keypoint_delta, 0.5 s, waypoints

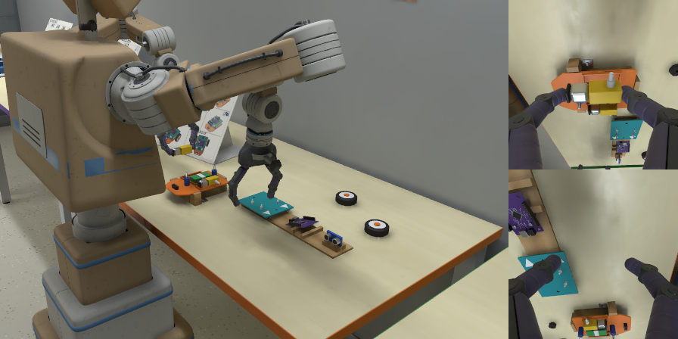R 6 509 1060, -6 99 12, -88 0 -47, 74, tips 0 -46 146, 0 45 147. L -208 493 1353, 16 97 -21, 79 0 61, 58, tips 0 38 146, 0 -37 146. Base. Camera 613, 0 38 92, 100 -1 0

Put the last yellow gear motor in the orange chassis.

R502500498504500502496500498t500499500 L502500498488500492512500508t500482496i500527493 B500504509
